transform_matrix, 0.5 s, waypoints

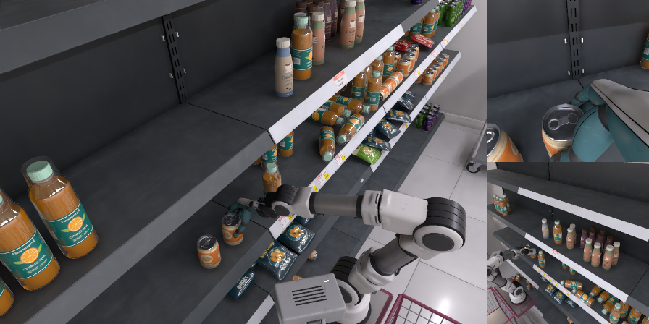R 620 46 64, 33 52 -79, 85 -53 0, 58, tips 15 9 125, 22 82 126, 4 83 125, -13 77 122. Camera 45 597 916, 54 -59 -60, -78 -62 -9
matrix: 0.416 0.849 0.326 0.620 0.668 -0.528 0.525 0.046 0.617 -0.001 -0.787 0.064; gripper: 0.058; thumb: 0.015 0.009 0.125; index: 0.022 0.082 0.126; middle: 0.004 0.083 0.125; ring: -0.013 0.077 0.122

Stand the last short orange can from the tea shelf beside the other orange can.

matrix: 0.416 0.849 0.326 0.620 0.667 -0.528 0.525 0.046 0.618 -0.001 -0.787 0.064; gripper: 0.083; thumb: 0.015 -0.005 0.124; index: 0.022 0.097 0.126; middle: 0.004 0.096 0.125; ring: -0.013 0.094 0.122
